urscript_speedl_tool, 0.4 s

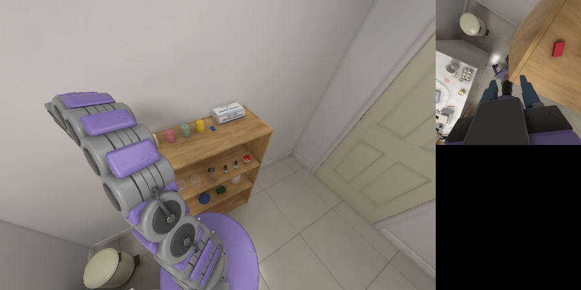R -452 538 380, 0 100 -1, 41 1 91, 49. Base. Head -89 46. Camera 1130, 0 72 70, 100 0 0

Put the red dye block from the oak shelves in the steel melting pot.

speedl(in_tool([0.027, 0.224, -0.001, -0.01, -0.01, 0.16]), a=5)
rq_move(121)
set_base([0.000, 0.000, 0.000])
set_head([0.00, 0.00])
